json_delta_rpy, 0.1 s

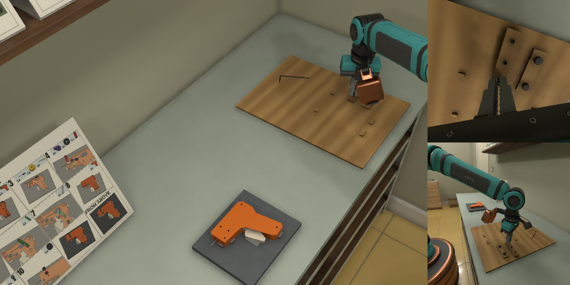R 717 -240 44, 0 0 -100, -64 -77 0, 5. Camera -66 717 1060, 60 -34 -73, -53 -85 -4

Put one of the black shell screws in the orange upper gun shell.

{"arm": {"position": {"x": 0.2, "y": 0.1, "z": 2.8}, "grip": 0.00}}
